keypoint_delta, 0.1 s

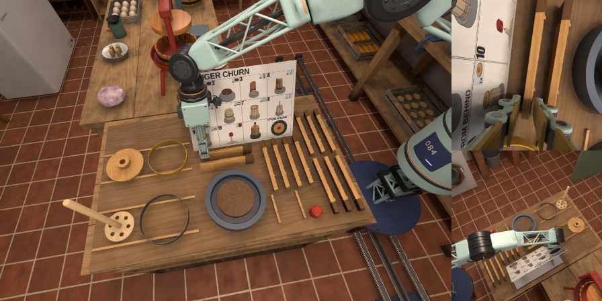R -98 712 420, 4 97 -26, 15 -26 -95, 24. Camera 1593, -2 86 51, 100 2 0

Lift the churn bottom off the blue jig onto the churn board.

R500472506499502506500498493
